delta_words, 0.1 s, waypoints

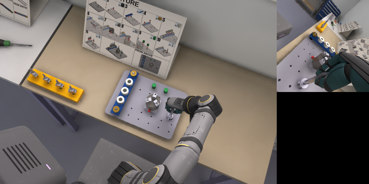R 139 1020 335, 1 100 0, -83 0 56, 1, tips 12 30 104, 19 47 105, 3 42 105. Base. Camera 1126, 1 93 38, 100 -1 0

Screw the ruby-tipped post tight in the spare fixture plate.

R right 0 cw 29 tipleft 1 close 1t504513495i497490496m500497499 B500500500
